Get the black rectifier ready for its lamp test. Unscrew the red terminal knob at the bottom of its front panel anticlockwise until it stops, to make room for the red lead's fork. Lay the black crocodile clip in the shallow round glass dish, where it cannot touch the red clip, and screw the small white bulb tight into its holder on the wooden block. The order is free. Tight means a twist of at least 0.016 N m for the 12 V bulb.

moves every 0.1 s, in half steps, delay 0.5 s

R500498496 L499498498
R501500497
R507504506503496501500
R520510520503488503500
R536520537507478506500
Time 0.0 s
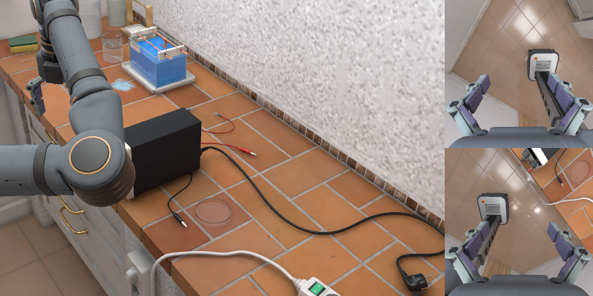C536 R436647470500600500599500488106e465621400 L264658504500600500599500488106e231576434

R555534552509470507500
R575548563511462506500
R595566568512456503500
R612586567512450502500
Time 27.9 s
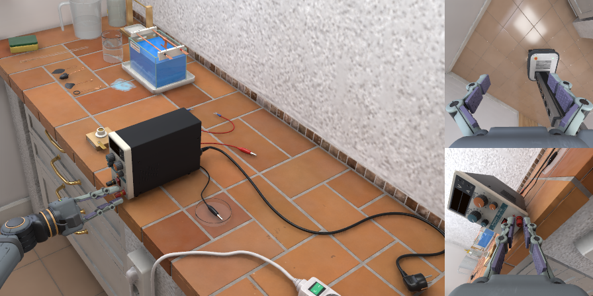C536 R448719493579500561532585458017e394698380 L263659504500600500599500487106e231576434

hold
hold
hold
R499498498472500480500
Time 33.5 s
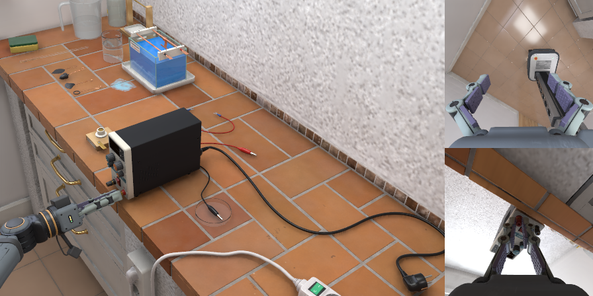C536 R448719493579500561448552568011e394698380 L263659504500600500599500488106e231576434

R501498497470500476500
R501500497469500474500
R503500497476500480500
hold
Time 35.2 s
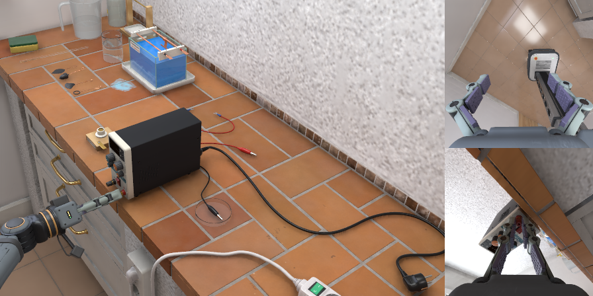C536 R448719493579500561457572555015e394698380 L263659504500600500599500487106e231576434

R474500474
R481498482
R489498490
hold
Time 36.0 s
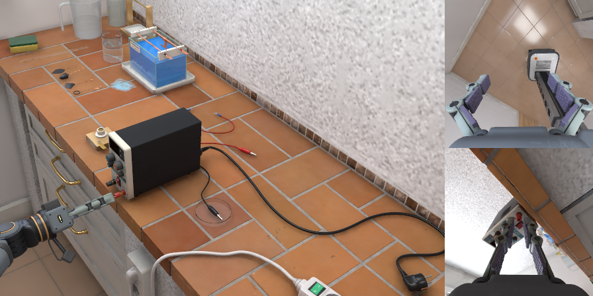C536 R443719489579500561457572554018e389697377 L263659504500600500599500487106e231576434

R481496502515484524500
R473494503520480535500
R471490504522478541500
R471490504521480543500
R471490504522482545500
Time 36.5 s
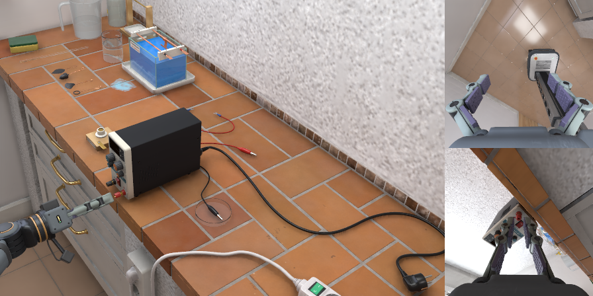C536 R443719489579500561457572555018e389697377 L263659504500600500599500488106e231576434

R470490506521484548500
R469490509521486548500
R471488513519488549500
R473488514519490549500
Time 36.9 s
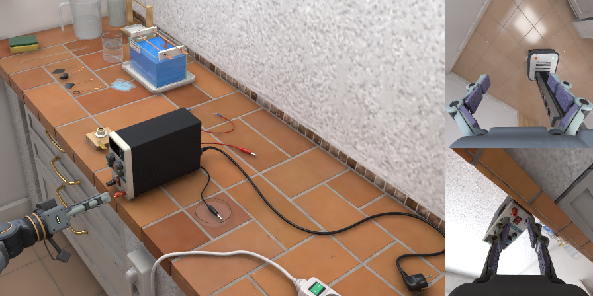C536 R440719490573506568443560556034e389695373 L263659504500600500599500487106e231576434

R476488515517492549500
R475488517515494550500
R476488519515496550500
R476488519514500553500
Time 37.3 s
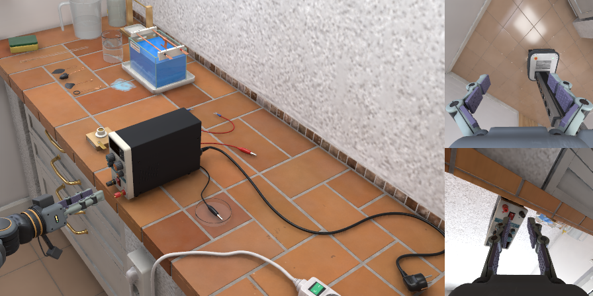C536 R435717491564515575426537556034e390693369 L263659504500600500599500487106e231576434

R478490520514502553500
R479490522511504552500
R482490523511506552500
R484488524511510552500
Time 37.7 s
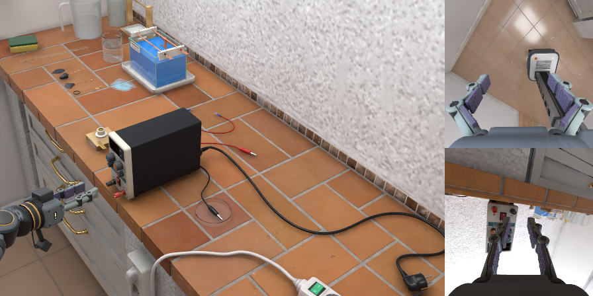C536 R431716494556523580417511555034e392692368 L263659504500600500599500487106e231576434

R484488524509512551500
R487488525509514551500
R489488524508516549500
R490488526508518549500
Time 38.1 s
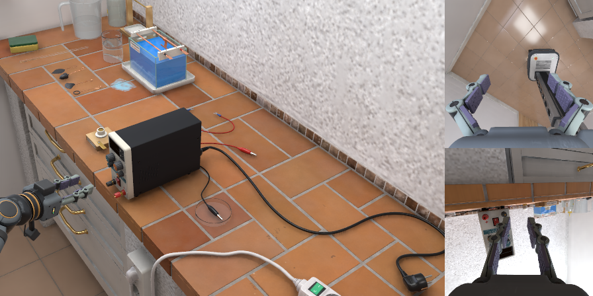C536 R427715497549531582418484555034e394693369 L263659504500600500599500487106e231576434

R491488526508520549500
R491486526508522549500
R494486527509524546500
R494488527508528544500
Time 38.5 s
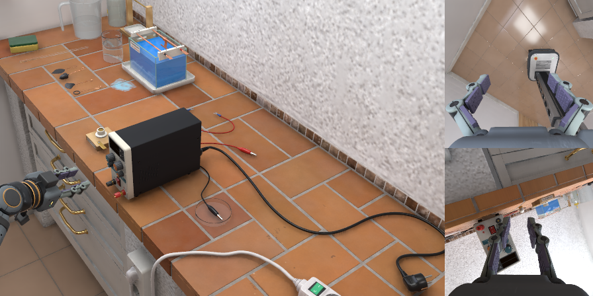C536 R425713501544539581429460558034e394696374 L263659504500600500599500487106e231576434

R497488528506530545500
R499488527506530543500
R500488526508530543500
R500488526507532541500
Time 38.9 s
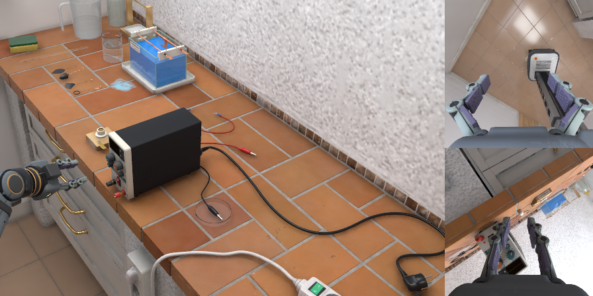C536 R423711505541547578449441562034e393698381 L263659504500600500599500488106e231576434

R502490525507534541500
R505490526507536541500
R507492525508536538500
R508494523508538538500
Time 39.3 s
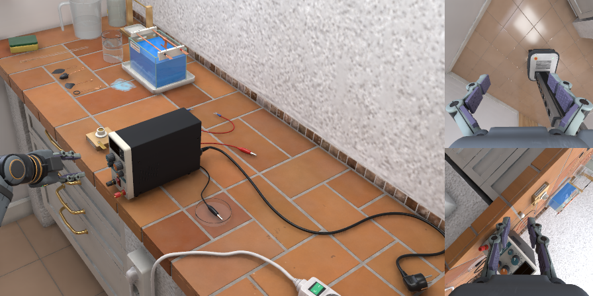C536 R423710510541553574474429565034e391701390 L263659504500600500599500487106e231576434

R509494520509538535500
R509492520509538535500
R509492520509540535500
R509494520508540534500
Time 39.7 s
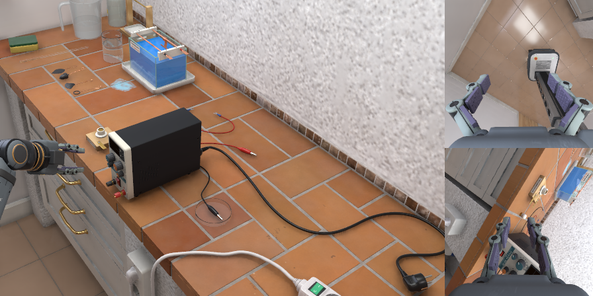C536 R423708514541559569502423564034e390702399 L263659504500600500599500487106e231576434

R509494520508540534500
R511496521510540533500
R512494519509542531500
R514498518509542531500
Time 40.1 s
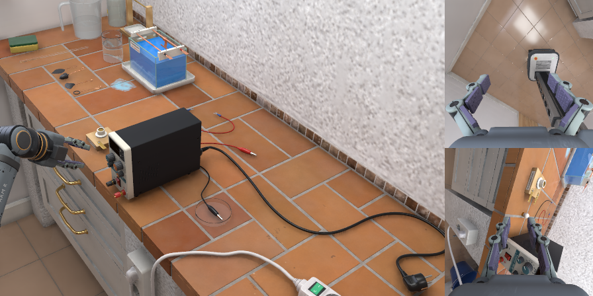C536 R424708518542564564530424557034e390702407 L263659504500600500599500488106e231576434

R514496518509542531500
R514496518509544531500
R516496517509544531500
R516496517510544528500
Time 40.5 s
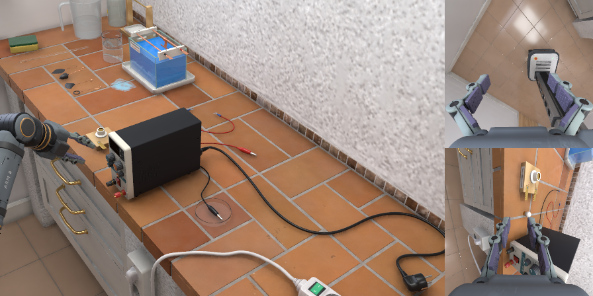C536 R425707522543569558554429545034e391701415 L263659504500600500599500487106e231576434

R518498516510544528500
R518498516509544526500
R519498514509544526500
R519500514509544526500
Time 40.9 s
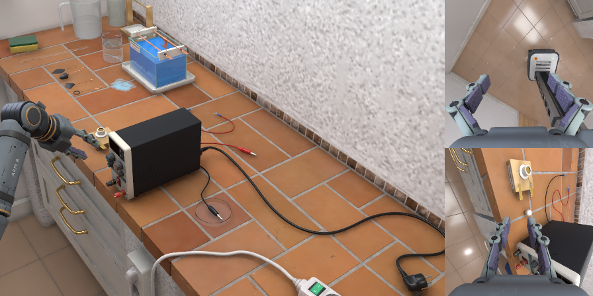C536 R427707525544574551574438527034e394700423 L263659504500600500599500487106e231576434

R519500514511544526500
R521502513511546526500
R520502515511546526500
R522504515511546526500
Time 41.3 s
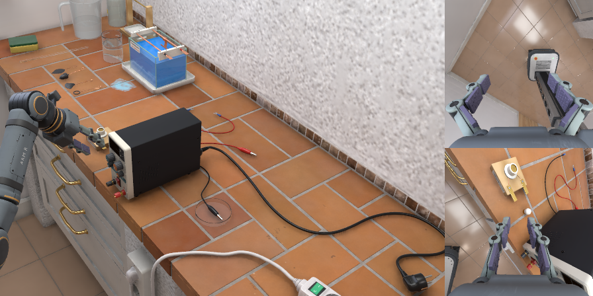C536 R430707528543578545586449504034e397698429 L263659504500600500599500487106e231576434

R521506513511546526500
R523508512511546526500
R524510509509546525500
R523508508509546525500
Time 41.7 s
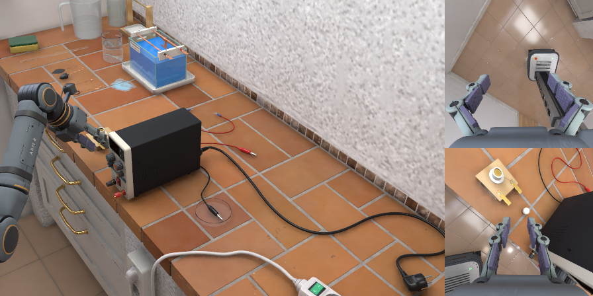C536 R433707530542582539591462481034e400695435 L263659504500600500599500487106e231576434

R522510506510546524500
R524510505510546524500
R524512505510546524500
R525512502508544523500
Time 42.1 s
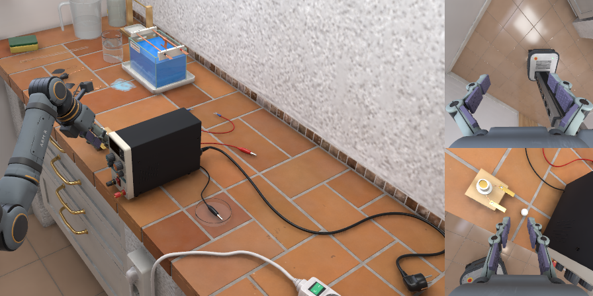C536 R436708533540585534587476457034e404692439 L263659504500600500599500487106e231576434

R520508500505532517500
hold
hold
hold
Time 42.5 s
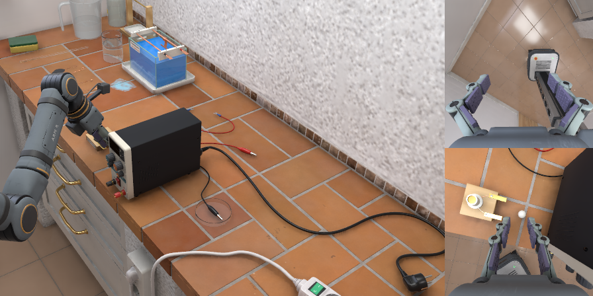C536 R439710534536589528576490435034e408689443 L263659504500600500599500487106e231576434

hold
hold
R505510502502500499494
R509522505
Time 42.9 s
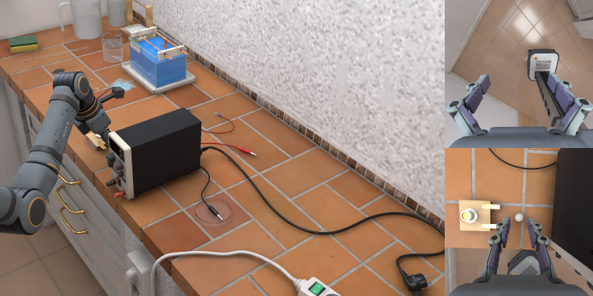C536 R442712535532591525562499422034e411687445 L264659504500600500599500487106e231576434

R511530506
R511530506
R509526505
R508524503
R504516500
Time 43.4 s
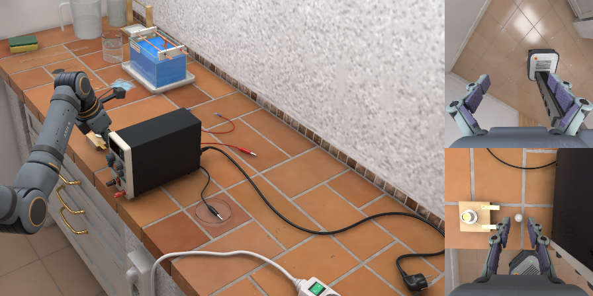C536 R443712535532591525562500421033e412687445 L264659504500600500599500487106e231576434

hold
hold
hold
R501500497500500500487
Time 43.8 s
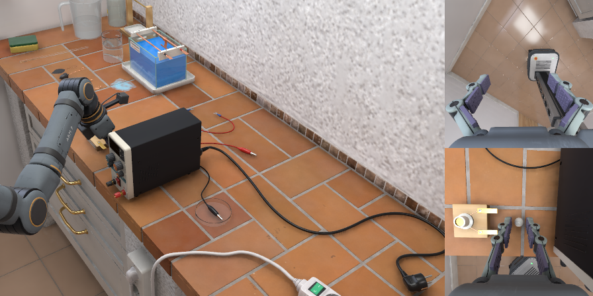C536 R444717536532591525561500421028e412687445 L264659504500600500599500487106e231576434

hold
hold
R499498498
hold
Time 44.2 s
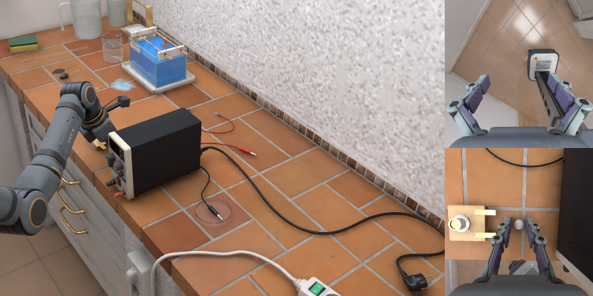C536 R445719536532591525562500421028e412687444 L264659504500600500599500487106e231576434

hold
hold
hold
R499480498
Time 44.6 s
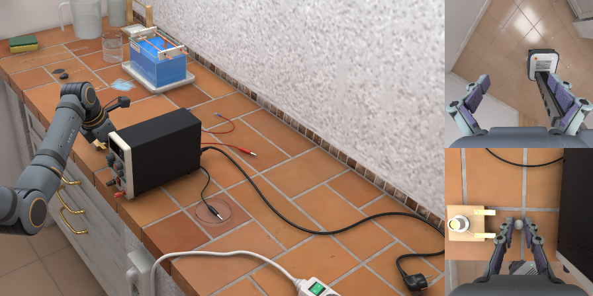C536 R445719536532591525562500421018e412687444 L264659504500600500599500487106e231576434

R497464499500496500500
R494450502500492500500
R491448508500488500500
R483450516501482502500
R478454520501478502500
R473458527500472500500
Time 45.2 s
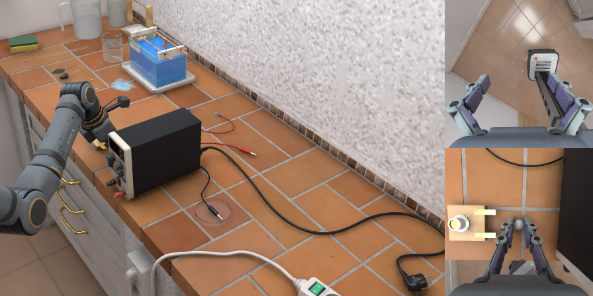C536 R445719536532591525562500421018e412687444 L264659504500600500599500487106e231576434

R470460532500466500500
R469468535500460500500
R468472538500456500500
R469482535500452500500
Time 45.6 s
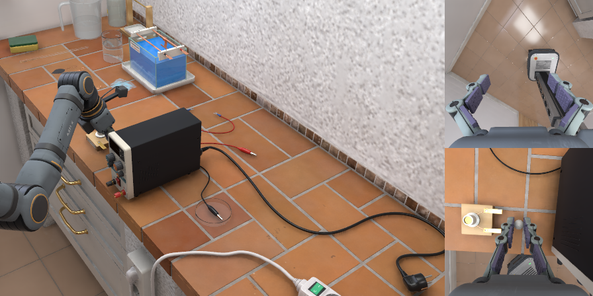C536 R443711538531591527566500425018e412686446 L264659504500600500599500487106e231576434

R469486535500450500500
R472492532501450502500
R476496530501450502500
R481496528503450501500
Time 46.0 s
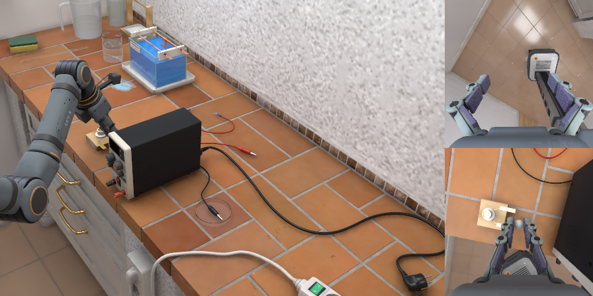C536 R439706542526591531577500437018e411683450 L264659504500600500599500487106e231576434

R484500524502450499500
R485500522502450499500
R488502518500450500500
R491504515500450500500
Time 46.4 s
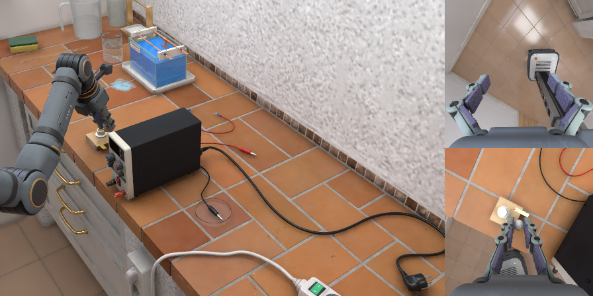C536 R434704548517592536591500458018e411681453 L264659504500600500599500487106e231576434

R493506514501448502500
R494506511501448502500
R495508509501450502500
R498506505502450499500
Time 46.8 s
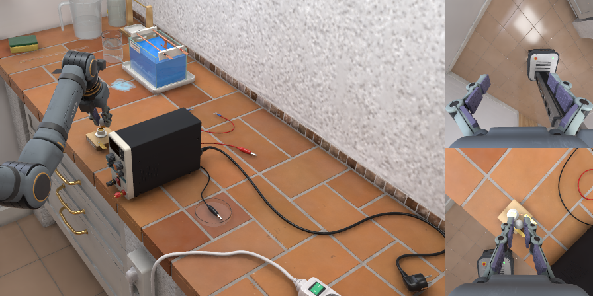C536 R431704553507591540599500484018e412679455 L264659504500600500599500487106e231576434

R498506505502450499500
R499506503502450499500
R501506502501450502500
R503506501500450500500
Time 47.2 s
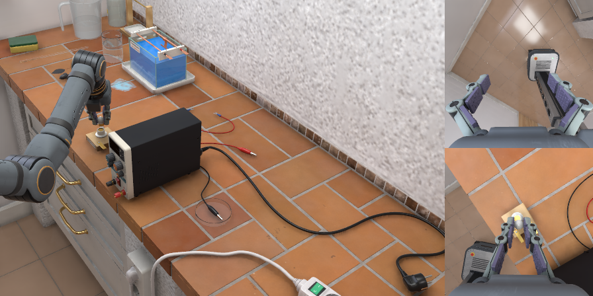C536 R430705556495592540599500512018e415676457 L264659504500600500599500487106e231576434

R503506503500450500500
R503506501500450500500
R502506499500452500500
R501504497500464500500
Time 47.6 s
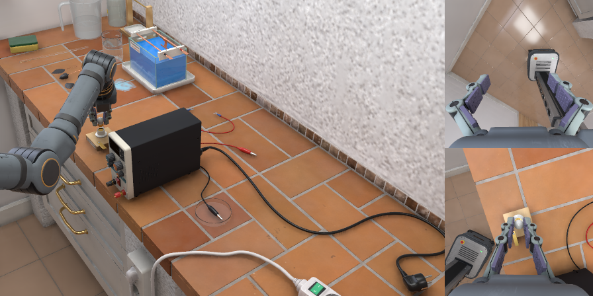C536 R430706557485591537593500538018e417672459 L264659504500600500599500487106e231576434

hold
hold
hold
hold
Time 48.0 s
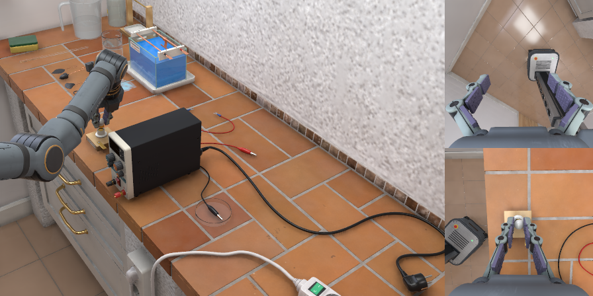C536 R430708558475592532579500561018e418666463 L264659504500600500599500487106e231576434

hold
hold
hold
hold
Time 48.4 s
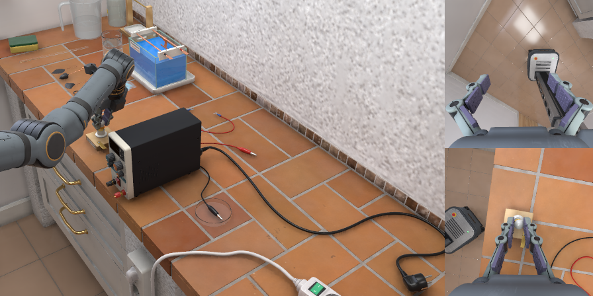C536 R430709558470592527569501573018e419661465 L264659505500600500599500487106e231576434

R498496496
hold
hold
R498498496
hold
hold
R498500496
R498504494
R496506495
hold
R497502497
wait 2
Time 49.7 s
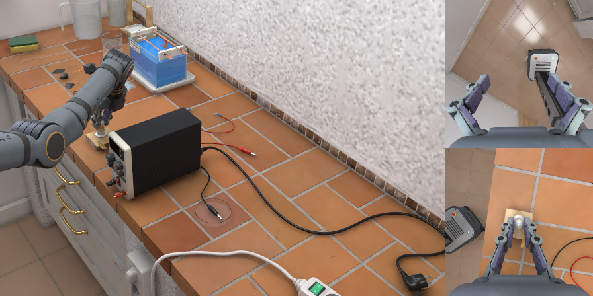C536 R430708558470592527569500573018e419661465 L264659504500600500599500487106e231576434

hold
R501500497
R501502497
R501504497
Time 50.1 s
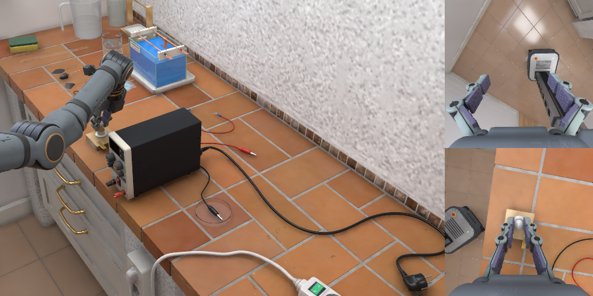C536 R429709558470592527569500573018e419661465 L264659504500600500599500487106e231576434

R501504497
R499504498
R499504498
hold
hold
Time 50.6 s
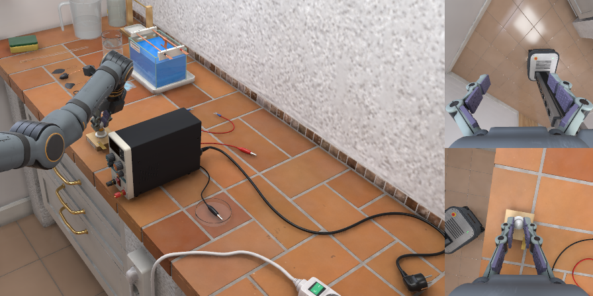C536 R429710558470592527569500573018e419661465 L264659504500600500599500487106e231576434

hold
R499504498500508500500
R499504498500516500500
R499504498500528500500
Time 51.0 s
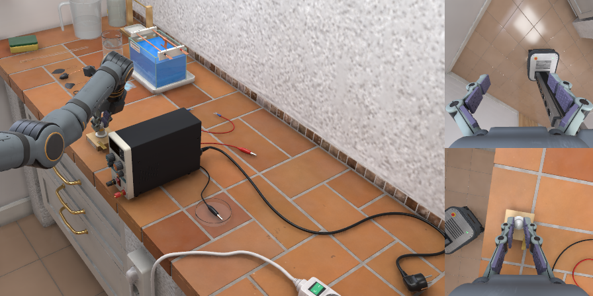C536 R429710558470591528569500573018e419661465 L263658504500600500599500487106e231576434

R498504496500538500500
R498504496500544500500
R498502496500548500500
R498502496500548500500
R498502496500550500500
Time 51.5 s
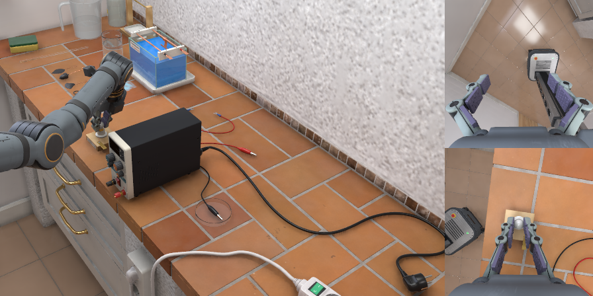C536 R429710558471591528571500571018e419662465 L263659504500600500599500487106e231576434

R497504497501550502500
R497504497501550502500
R497504497501548502500
R497504497500548500500
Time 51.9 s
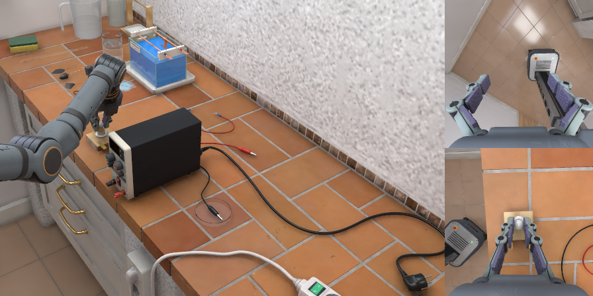C536 R429710558478592534584500554018e418668461 L263659504500600500599500488106e231576434

R497504497500548500500
R497504497500550500500
R497504497499550503500
R497502497499548503500
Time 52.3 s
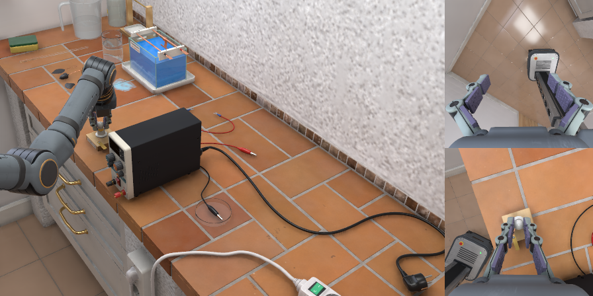C536 R429710558488591539595500531018e415674458 L263659504500600500599500487106e231576434

R497502497499542503500
R498502496500534500500
R498502496500522500500
hold
